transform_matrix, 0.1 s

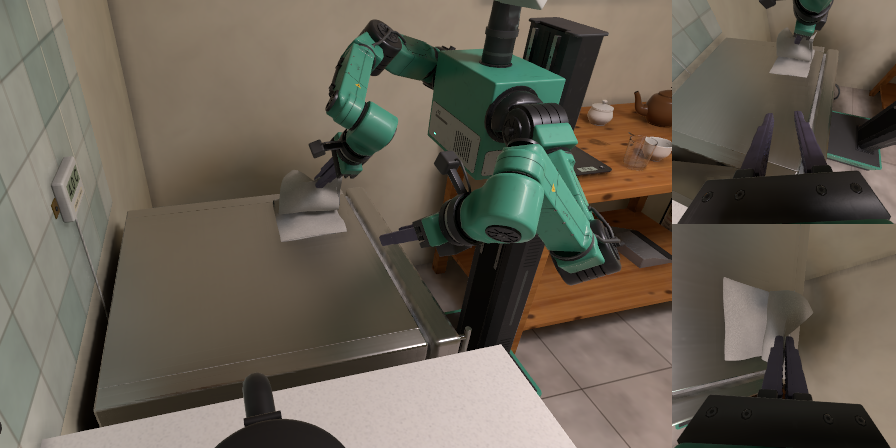R 440 29 108, 28 -60 -75, 0 -78 62, 3. L 389 334 164, 27 -74 -62, -94 -34 0, 30. Camera 657 911 598, -23 -80 -55, -96 26 2
right matrix: 0.960 -0.005 0.279 0.440 0.170 -0.783 -0.599 0.029 0.221 0.623 -0.751 0.108; gripper: 0.003
left matrix: 0.211 -0.939 0.271 0.389 -0.580 -0.344 -0.739 0.334 0.787 -0.002 -0.617 0.164; gripper: 0.030

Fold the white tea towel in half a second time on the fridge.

right matrix: 0.961 0.000 0.277 0.440 0.171 -0.787 -0.593 0.030 0.218 0.617 -0.756 0.107; gripper: 0.000
left matrix: 0.210 -0.939 0.272 0.389 -0.579 -0.343 -0.740 0.335 0.788 -0.002 -0.616 0.164
